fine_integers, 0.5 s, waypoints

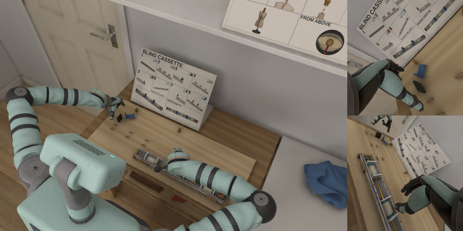R 441 -80 128, 0 0 -100, 90 43 0, 30, tips 13 18 104, 18 60 105, 4 61 105. L 569 328 86, 0 0 -100, -100 -1 0, 60, tips 13 11 103, 13 -88 104, 5 -36 66. Base. Camera -39 -340 1128, 54 31 -78, 50 -87 0
44110,-7998,12791,16802,26519,40,2970,1263,1824,10447,1793,6040,10537,381,6067,10510,56852,32812,8554,22322,-22102,-77,6029,1255,1064,10319,1288,-8804,10418,486,-3646,6639,0,0,0

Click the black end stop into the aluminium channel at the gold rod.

44129,-7986,12844,16841,26511,-16,2993,1268,1865,10465,1770,6010,10533,384,6072,10507,56870,32815,8133,22285,-22125,-7,4072,1268,-538,10444,1289,-7610,10546,508,-3648,6232,8,-73,-2
